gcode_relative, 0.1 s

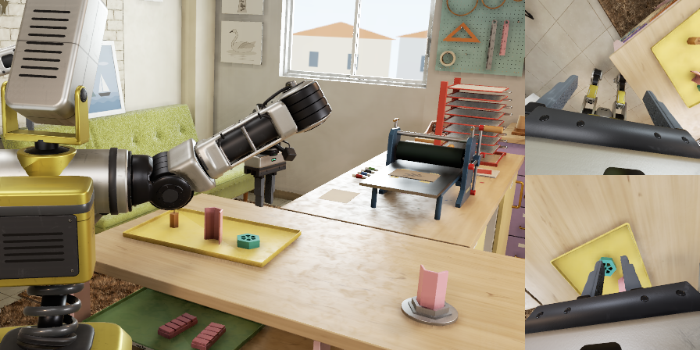R 291 -462 154, -1 0 -100, -67 74 0, 28. L 402 35 296, 0 0 -100, 0 -100 0, 110. Base. Camera -1055 -187 569, 95 -19 -25, -19 -98 4

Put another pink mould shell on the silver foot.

T1 G91 G1 X16.5 Y13.5 Z-0.4 A0.0 B0.0 C-0.3 S28.3
